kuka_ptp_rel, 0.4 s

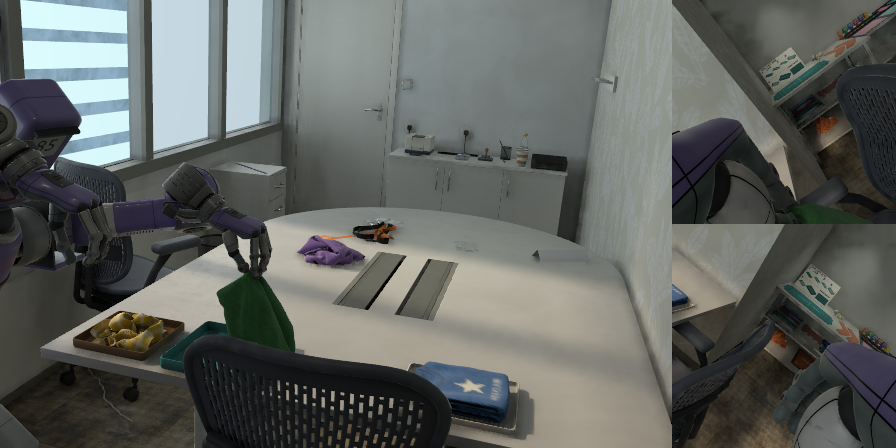R joints 143 54 -55 114 85 -104 49, 466 -194 451, 14 1 -99, 98 14 14, 27, tips 15 26 124, 21 68 125, 4 67 125, -13 69 122. L joints 125 44 -65 111 51 -89 59, 603 137 342, 30 0 -95, -95 0 -30, 0, tips 16 -35 125, 20 -50 126, 8 -49 126, -13 -47 122. Torso joints 330. Base. Camera 1110 -1020 782, -28 93 -26, 95 30 6

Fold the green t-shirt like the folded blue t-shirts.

R: PTP_REL {A1 -0.34, A2 -0.05, A3 -0.22, A4 -0.47, A5 -0.34, A6 0.34, A7 -0.45}
R: GRIP(26.8)
L: PTP_REL {A1 -0.13, A2 -0.35, A3 -0.21, A4 -0.75, A5 -0.18, A6 0.33, A7 -0.27}
SET_base({forward 17.3, left 0.0, turn_left 0.10})
